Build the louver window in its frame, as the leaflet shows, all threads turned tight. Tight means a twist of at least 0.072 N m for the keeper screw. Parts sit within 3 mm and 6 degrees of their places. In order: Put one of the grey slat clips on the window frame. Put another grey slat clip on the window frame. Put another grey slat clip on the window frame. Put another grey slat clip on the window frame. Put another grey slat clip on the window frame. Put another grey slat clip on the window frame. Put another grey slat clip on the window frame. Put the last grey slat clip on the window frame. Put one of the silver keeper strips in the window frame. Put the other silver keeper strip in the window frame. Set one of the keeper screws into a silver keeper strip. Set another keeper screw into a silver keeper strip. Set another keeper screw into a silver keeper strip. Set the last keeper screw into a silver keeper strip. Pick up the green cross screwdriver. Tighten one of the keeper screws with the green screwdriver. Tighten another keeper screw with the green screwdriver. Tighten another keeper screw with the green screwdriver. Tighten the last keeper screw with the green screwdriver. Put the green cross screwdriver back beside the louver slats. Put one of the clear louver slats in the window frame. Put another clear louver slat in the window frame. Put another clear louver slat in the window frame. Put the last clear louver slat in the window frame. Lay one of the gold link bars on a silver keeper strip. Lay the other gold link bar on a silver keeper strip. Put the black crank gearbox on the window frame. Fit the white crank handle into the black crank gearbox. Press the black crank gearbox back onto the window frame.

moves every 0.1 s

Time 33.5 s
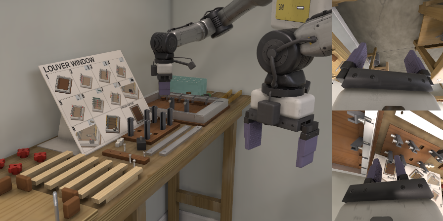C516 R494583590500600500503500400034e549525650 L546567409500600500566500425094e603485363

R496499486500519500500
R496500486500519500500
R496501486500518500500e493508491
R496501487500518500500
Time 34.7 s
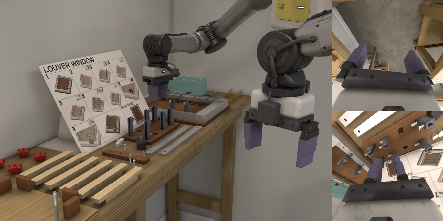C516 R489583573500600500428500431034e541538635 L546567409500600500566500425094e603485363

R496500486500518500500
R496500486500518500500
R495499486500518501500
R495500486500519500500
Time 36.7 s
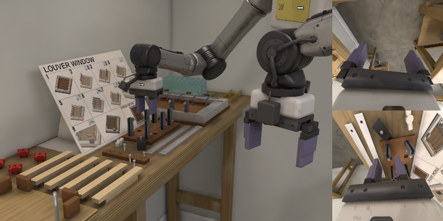C516 R481590546501600500411501546034e536557604 L546567409500600500566500425094e603485363

R500526501
R500522499500500501500
R500518499
R499513500
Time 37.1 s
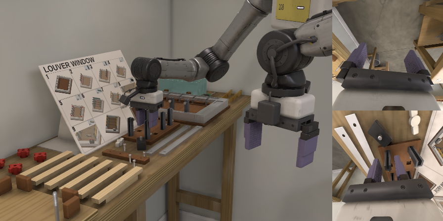C516 R481600546500600500412500547034e539559603 L546567409500600500566500425094e603485363

R499509500
R499505500
R500502500
hold
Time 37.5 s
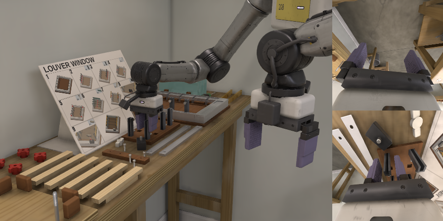C516 R480602546500600500412500547034e539560603 L546567409500600500566500425094e603485363

R500500500500500500494
R500500500
hold
hold
R500500500500500500494
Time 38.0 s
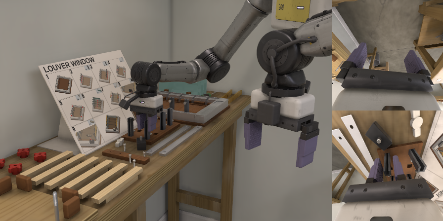C516 R480603546500600500412500547028e539560603 L546567409500600500566500425094e603485363

hold
R500500500500500500494
hold
R500500500500500500494
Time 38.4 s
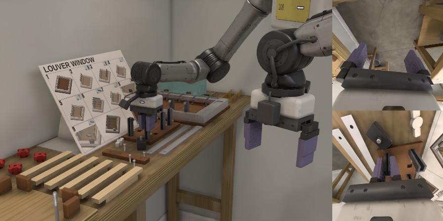C516 R480603546500600500412500547016e539560603 L546567409500600500566500425094e603485363

hold
hold
hold
R500492501500500500495
R500483501
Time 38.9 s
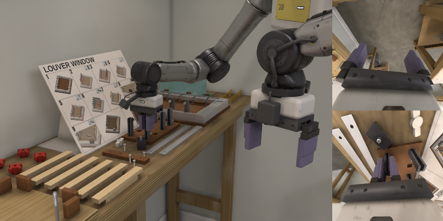C516 R480601546500600500411500547014e539560603 L546567409500600500566500425094e603485363

R500473501e492493505
R500464500
R500456500500498500500
R500454502500495499500
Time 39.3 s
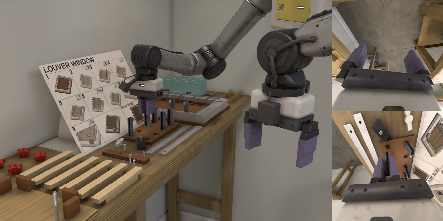C516 R480587546499600500411499546014e536557605 L546567409500600500566500425094e603485363

R500469507500490499500
R501487513500485499500
R502498516500482500500
R502500516500481500500e500489520
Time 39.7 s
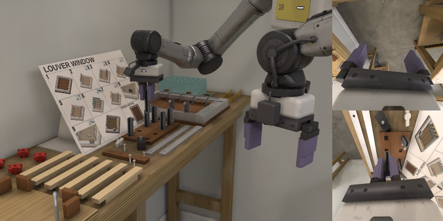C516 R481578551500600500404500527014e534553610 L546567409500600500566500425094e603485363

R501499515500481500500
R501499515500481500500
R502500515500482500500
R502499515500482500500
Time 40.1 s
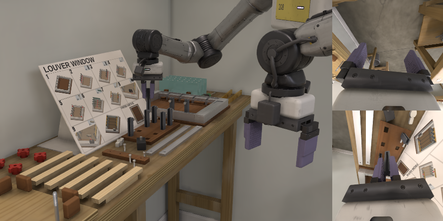C516 R482578557500600500400500499014e534548618 L546567409500600500566500425094e603485363

R501499515500482500500
R501500515500482500500
R502500515500482500500
R502499515500481500500
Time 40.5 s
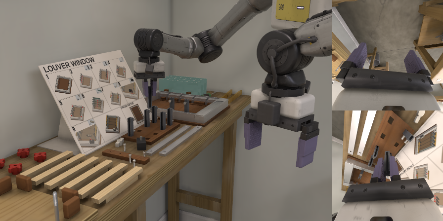C516 R482578564500600500404500473014e535544625 L546567409500600500566500425094e603485363

R501498515500481500500
R501499515500482500500
R502499515500482500500
R502500516500482500500
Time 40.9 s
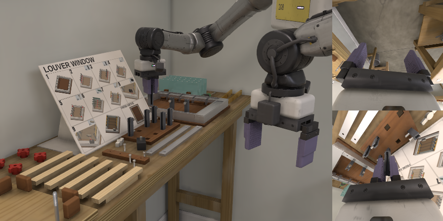C516 R483578570500600500415500447014e537540631 L546567409500600500566500425094e603485363

R501499516500482500500
R501499516500482499500
R501499515500482500500e503486514
R501499516500482500500
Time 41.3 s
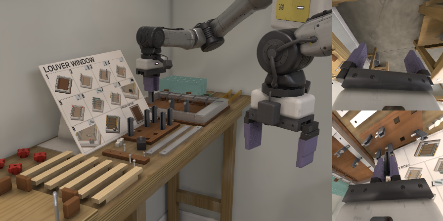C516 R483577577500600500432500426014e539535637 L546567409500600500566500425094e603485363

R501499516500481500500
R501500515500481500500
R501500515500482500500
R502500515500482500500
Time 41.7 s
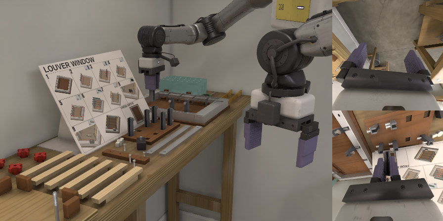C516 R484577584500600500455500411014e541530642 L546567409500600500566500425094e603485363

R502500514500482500500
R502501514500482500500
R501500515500482500500
R501499516500482500500
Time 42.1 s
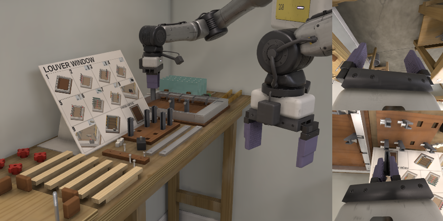C516 R484577590500600500481500402014e544526646 L546567409500600500566500425094e603485363

R501499515500481500500
R501499514500481500500
R502499515500482500500
R502499516500482500500
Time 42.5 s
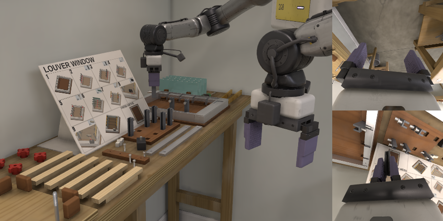C516 R485577596500600499509499400014e546522650 L546567409500600500566500425094e603485363

R501500515501482500500
R501499514500482500500
R501499515500482500500
R502499517500482500500
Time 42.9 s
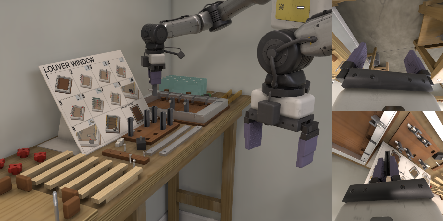C516 R486577603500600500535500406014e549518653 L546567409500600500566500425094e603485363

R502499516500481500500
R502499515500481500500
R502499515500482500500
R501499515500482500500
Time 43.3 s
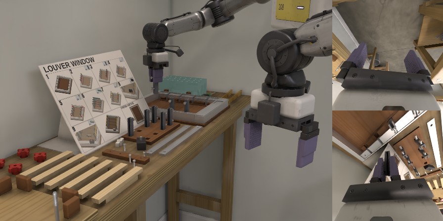C516 R486576609500600500560500420014e551513656 L546567409500600500566500425094e603485363

R501499515500482500500
R501500515500482500500
R502500514500483500500
R502501514500484500500
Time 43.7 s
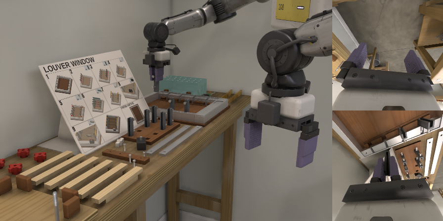C516 R487576616500600500579500438014e554510658 L546567409500600500566500425094e603485363

R502506512500485500500
R501513510500488500500
R501521505500493500500
R500525502
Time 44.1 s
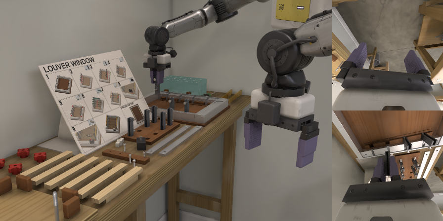C516 R487581620501600500588499453014e555510658 L546567409500600500566500425094e603485363

R499523500
R499520500
R500515500
R501510500
